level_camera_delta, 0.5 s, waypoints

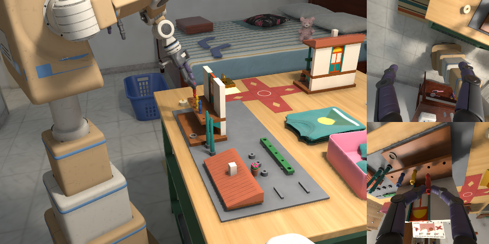R 4 498 1229, 42 91 -6, 13 1 99, 6, tips 0 -11 145, 0 12 146. L -321 348 1513, 0 100 0, 56 0 -83, 126, tips 0 75 146, 0 -74 147. Base. Camera 1457, -3 47 88, 100 7 0

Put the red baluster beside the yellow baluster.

R499519502501500500494t500515492i500478488 L500500500 B500500500
